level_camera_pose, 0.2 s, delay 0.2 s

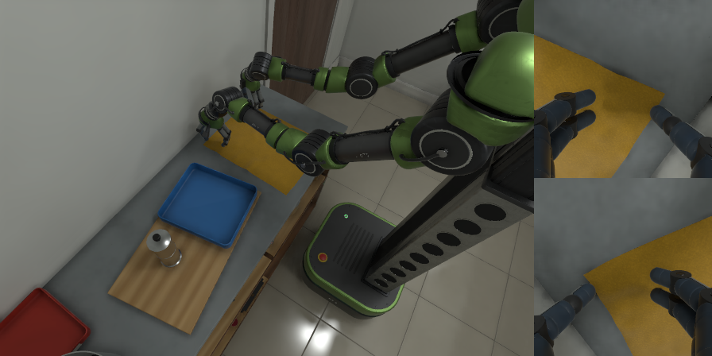R -29 936 943, 2 100 -1, 62 -2 -79, 55, tips 0 -37 145, 12 35 147, -12 35 147. L -162 937 740, 2 100 -1, -97 2 25, 55, tips 0 37 146, 12 -36 147, -12 -35 147. Base. Camera 978, 3 85 52, 100 -4 0
R493734486502600499562498421055t500500500i500500500m500500500 L459734435502600499403502525055t500500500i500500500m500500500 B500500500

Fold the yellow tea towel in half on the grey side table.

R493740486501600499563498422056i500501500 L459740435501600500404502526056
